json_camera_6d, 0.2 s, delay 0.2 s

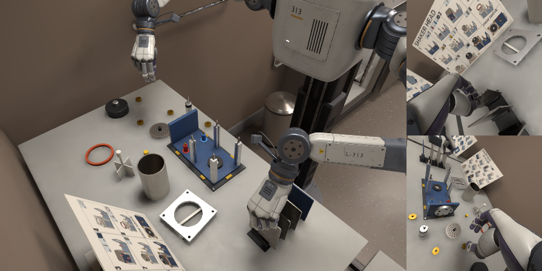R -182 -216 1035, 4 70 71, -10 71 -69, 28, tips 15 25 124, 23 69 125, 6 68 125, -10 41 66, -21 39 59. L 159 214 743, 24 72 65, 76 -56 34, 0, tips 16 -40 124, 20 -54 123, 5 -53 121, -10 -40 66, -21 -39 59. Base. Camera 1678, -3 -70 -71
{"right": {"position": [-0.182, -0.216, 1.035], "rotation": [0.994, 0.046, -0.094, -0.099, 0.713, -0.694], "gripper": 0.028, "thumb": [0.015, 0.025, 0.124], "index": [0.023, 0.069, 0.125], "middle": [0.006, 0.068, 0.125], "ring": [-0.010, 0.041, 0.066], "little": [-0.021, 0.039, 0.059]}, "left": {"position": [0.159, 0.214, 0.743], "rotation": [-0.610, -0.412, 0.677, 0.756, -0.558, 0.342], "gripper": 0.000, "thumb": [0.016, -0.040, 0.124], "index": [0.020, -0.054, 0.123], "middle": [0.005, -0.053, 0.121], "ring": [-0.010, -0.040, 0.066], "little": [-0.021, -0.039, 0.059]}, "base": [0.000, 0.000, 0.000]}

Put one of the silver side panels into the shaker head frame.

{"right": {"position": [-0.181, -0.216, 1.035], "rotation": [0.994, 0.046, -0.094, -0.099, 0.713, -0.694], "gripper": 0.028, "thumb": [0.015, 0.025, 0.124], "index": [0.023, 0.069, 0.125], "middle": [0.006, 0.069, 0.125], "ring": [-0.010, 0.040, 0.066], "little": [-0.021, 0.039, 0.059]}, "left": {"position": [0.158, 0.192, 0.721], "rotation": [-0.610, -0.412, 0.677, 0.756, -0.558, 0.342], "gripper": 0.000, "thumb": [0.017, -0.049, 0.121], "index": [0.020, -0.048, 0.121], "middle": [0.005, -0.049, 0.118], "ring": [-0.010, -0.040, 0.066], "little": [-0.021, -0.039, 0.059]}, "base": [0.000, 0.000, 0.000]}
